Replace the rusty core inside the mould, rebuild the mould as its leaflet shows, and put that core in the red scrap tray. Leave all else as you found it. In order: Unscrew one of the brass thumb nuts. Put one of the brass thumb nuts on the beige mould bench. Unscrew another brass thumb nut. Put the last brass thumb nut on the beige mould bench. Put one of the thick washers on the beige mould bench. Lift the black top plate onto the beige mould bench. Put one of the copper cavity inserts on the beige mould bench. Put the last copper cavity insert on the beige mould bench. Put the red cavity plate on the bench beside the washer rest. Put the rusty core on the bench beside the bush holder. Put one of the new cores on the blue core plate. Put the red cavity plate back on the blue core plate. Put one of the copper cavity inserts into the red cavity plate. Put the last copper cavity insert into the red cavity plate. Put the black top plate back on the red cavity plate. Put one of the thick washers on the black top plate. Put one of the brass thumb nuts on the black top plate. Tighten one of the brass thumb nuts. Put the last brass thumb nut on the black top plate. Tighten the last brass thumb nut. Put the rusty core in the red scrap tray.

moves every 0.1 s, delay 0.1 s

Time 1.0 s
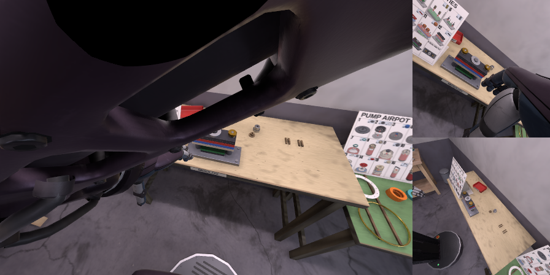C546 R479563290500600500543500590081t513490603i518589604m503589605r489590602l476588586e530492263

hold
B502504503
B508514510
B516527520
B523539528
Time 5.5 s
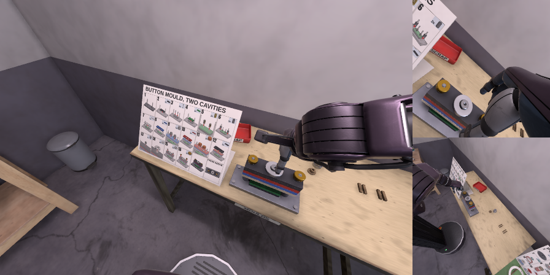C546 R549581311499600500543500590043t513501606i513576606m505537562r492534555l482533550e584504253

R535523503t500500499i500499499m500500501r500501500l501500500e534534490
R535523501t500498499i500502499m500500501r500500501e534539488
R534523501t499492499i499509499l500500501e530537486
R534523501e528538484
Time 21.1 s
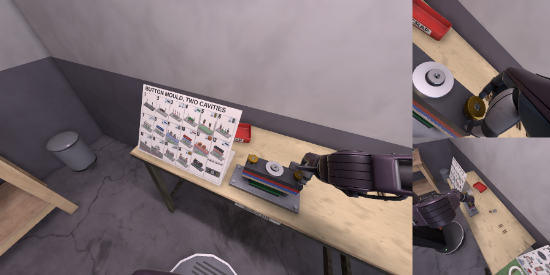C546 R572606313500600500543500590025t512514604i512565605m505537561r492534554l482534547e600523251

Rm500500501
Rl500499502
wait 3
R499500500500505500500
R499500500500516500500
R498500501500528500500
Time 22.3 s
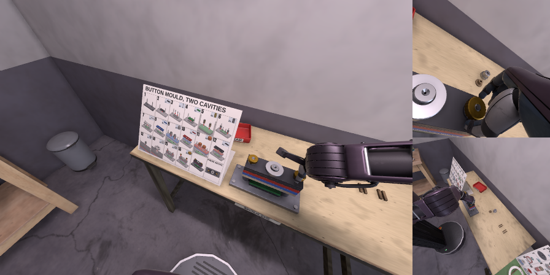C546 R572606313500600500576500565025t512514604i512565605m505537562r492534555l482533550e595523260

R498500499500535500500
R498500500500535500500
R498500500500530499500
R499499501500518499500
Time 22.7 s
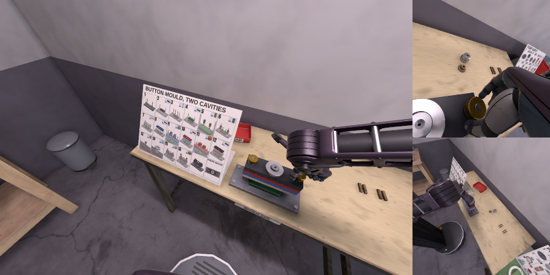C546 R572606312500600500597500524025t512514604i512565605m505537562r492534555l482533550e588524269

R499499500
hold
hold
hold
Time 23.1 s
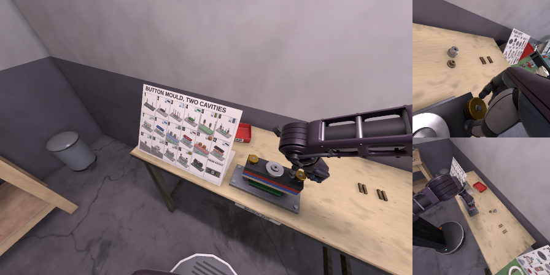C546 R572606312501600500600499508025t512514604i512565605m505537562r492534555l482533550e585522271

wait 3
Rt500504500i500496500
Rt500505500i500495500
Rt500505500i500495500
Rt500504500i500494500
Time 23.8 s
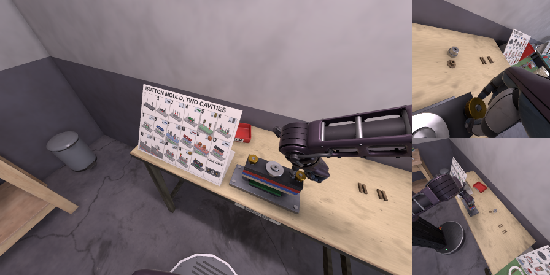C546 R572606312501600500600499508020t513517604i512562605m505537562r492534555l482533550e585522271

Rt500499500i500495500
Rt500501500i500498500
Rt500505499i501495499m500500499l500500499
Rt501510498i502490497m500500497r500500498l500500498
Rt501513497i502488496l501500498
Rm500500497r500500497l501500498
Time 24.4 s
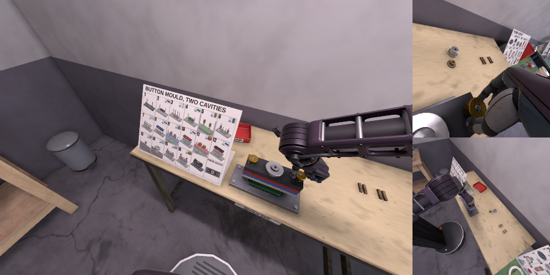C546 R572606312501600500600499508016t513518604i513557605m506537560r492534554l482533549e585522271

Rt501513497i501488497m500500497l501500498
Rr500500498l500500498
Rm500500497r500500498l500500498
hold
Rm500500498r500500498l500500498
Rm500500498r500500498
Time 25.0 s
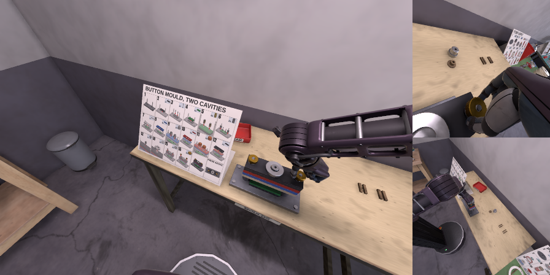C546 R572606312501600500600499508016t512519604i512557605m506537555r492534550l482533545e585522271

hold
hold
Rm500501499r500501499l500501499
hold
hold
hold
Rr499501499l500501499
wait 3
R499499499500496500500
R499499500500484500500
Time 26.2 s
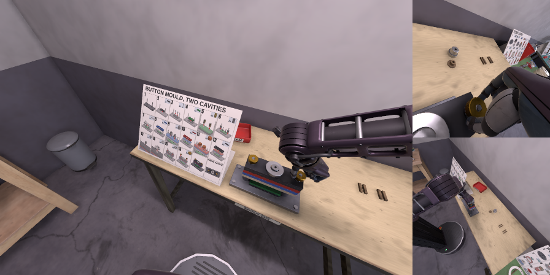C546 R572606312501600500600499508016t512519604i512557605m506538553r491535547l482535542e585522271

R499499500500472500500
R499499499500466500500
R498499499500465500500
R498499500500465500500
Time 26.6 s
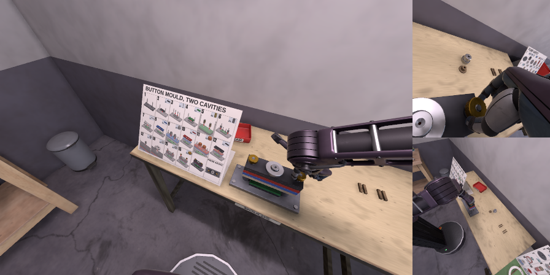C546 R572606313501600500593500537016t513519604i512557605m506538553r491535547l482535542e589522267

R498499500500465500500
R498499499500465500500
R498499499500465500500
R499499499500465500500t499512498r500501499
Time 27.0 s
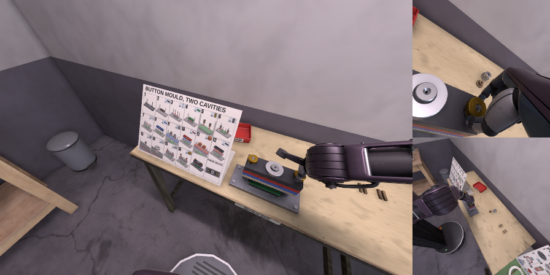C546 R572606313501600500566500575016t514519604i512558605m506538553r491535547l482535542e596522258

R499499499500465500500
R499499499500465500500
R498499499500470501500
R499499500500481501500
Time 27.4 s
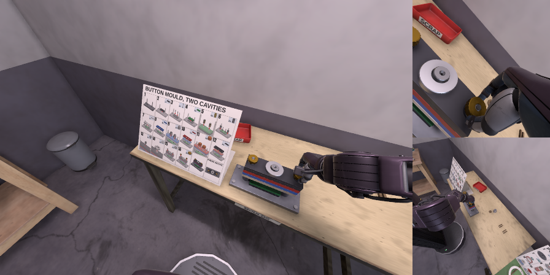C546 R571606313501600500526500597016t514520605i512558605m506538553r491536547l482535542e602524248

hold
hold
hold
R499499500500500500500t498511497
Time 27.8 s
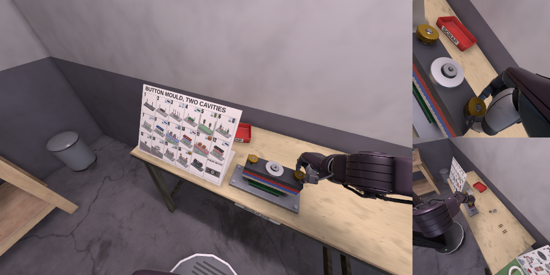C546 R571606314500600500509500600016t513519605i512558605m506538553r491536547l482535542e603523245

hold
Re502503498
R499498500
Re504505496
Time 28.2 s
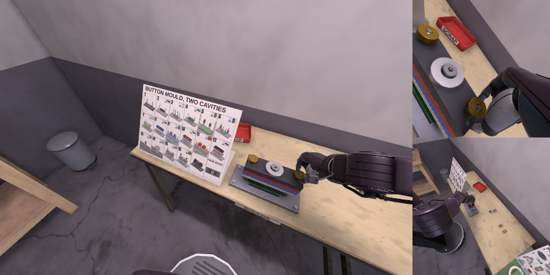C546 R571605314500600500509500600016t513519604i512558605m506538553r491536547l482535542e603524245

hold
R499500500e499499500
hold
hold
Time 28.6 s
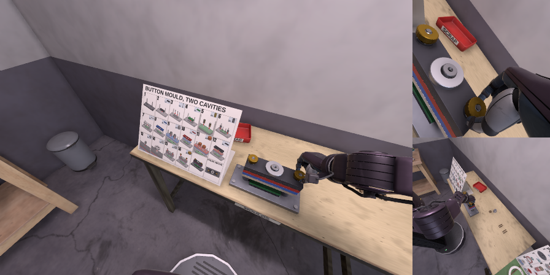C546 R571605314500600500509500600016t513519604i512558605m506538553r491536547l482535542e603525245

R499499499
hold
hold
hold
hold
hold
Rt501512497
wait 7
Rt500507499i501493499
Rt500501500i500499500
Rt500498500i500502500
Rt500496500i500503500
Rt500494500i500506500m500500501r500499501l500500501
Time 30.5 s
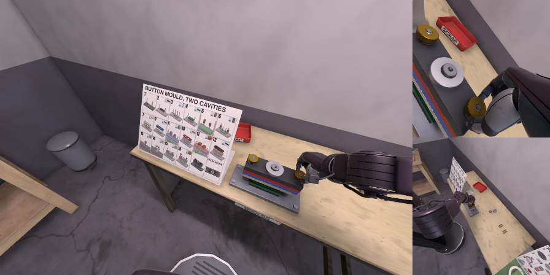C546 R571605314500600500509500600019t513518604i512560606m506538553r491536547l482535542e603524245

Rt499496500m500499505l500499503
Rm500500505r500500504l500498505
Rm500500505r500499503l500499503
Ri501500500m500500504r500499506
